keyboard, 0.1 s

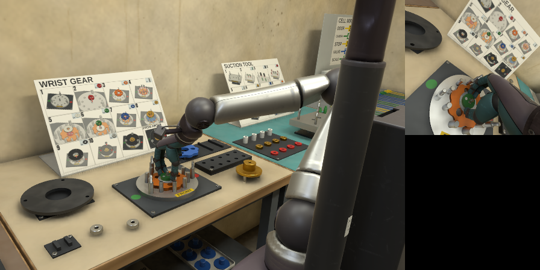R -79 440 885, 0 100 2, -66 -2 75, 29, tips 15 23 124, 24 68 126, 6 66 125, -10 43 56, -22 41 51. Base. Camera 1338, 2 34 94, 100 -5 0

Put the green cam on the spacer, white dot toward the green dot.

> z6 thumb 0 -2 0 index 0 2 0 middle 0 2 0
